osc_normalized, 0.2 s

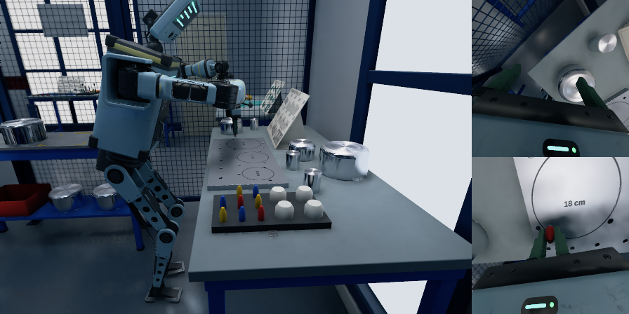R 433 77 76, 1 0 -100, 9 -100 0, 16. L 410 465 188, 14 10 -99, 57 -82 0, 110. Base. Camera 337 -1232 406, 7 94 -34, 100 -8 -1

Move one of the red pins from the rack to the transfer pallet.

[0.000, 0.000, 0.000, 0.000, 0.000, 0.000, 1.00, 0.000, 0.000, 0.000, 0.000, 0.000, 0.000, -1.00, 0.020, -0.112, 0.141]
